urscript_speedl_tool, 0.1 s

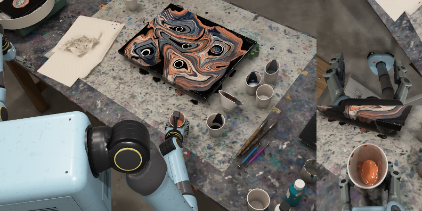R -63 1293 837, 10 57 82, 99 4 -15, 49. L -692 1079 991, 0 100 0, 100 0 9, 104. Camera 2124, -9 81 58, 99 11 0

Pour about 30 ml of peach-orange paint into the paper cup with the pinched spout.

speedl(in_tool([0.000, 0.000, 0.000, 0.03, 0.01, 0.00]), a=5) # right
rq_move(145) # right
speedl(in_tool([0.000, 0.000, 0.000, 0.00, 0.00, 0.00]), a=5) # left
rq_move(0) # left
